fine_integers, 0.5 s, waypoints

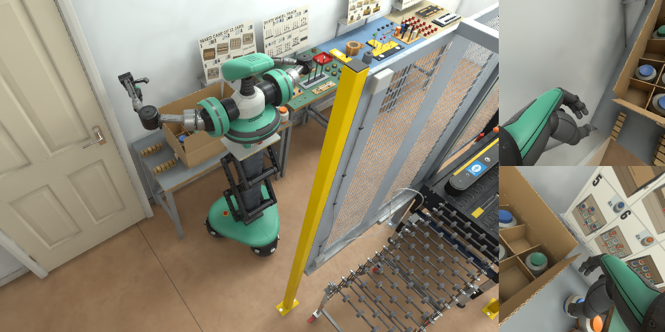R 459 -250 308, -5 -3 -100, 95 30 -6, 65, tips 15 6 125, 24 87 126, 6 87 126, -10 40 66, -21 39 60. L 560 391 383, -22 13 -97, -84 48 26, 17, tips 15 -31 124, 24 -62 125, 6 -63 125, -10 -40 66, -21 -39 59. Base. Camera -1116 808 1765, 51 -37 -78, -58 -81 1
45929,-24971,30826,-18408,-25141,844,6547,1492,642,12461,2373,8691,12563,609,8686,12551,-971,4026,6570,-2150,3924,5954,55969,39105,38280,14965,-25897,-3401,1676,1515,-3076,12392,2378,-6236,12516,618,-6270,12477,-971,-4001,6603,-2150,-3927,5940,0,0,0

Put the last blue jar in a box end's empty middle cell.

47708,-34796,19799,-21734,-21905,693,6593,1498,612,12460,2371,8709,12563,607,8702,12554,-978,3934,6450,-2134,3912,5976,55959,39098,38270,14892,-25969,-3414,1716,1515,-3073,12443,2378,-6227,12544,677,-6256,12475,-975,-4022,6584,-2089,-3955,5855,-5,5,0
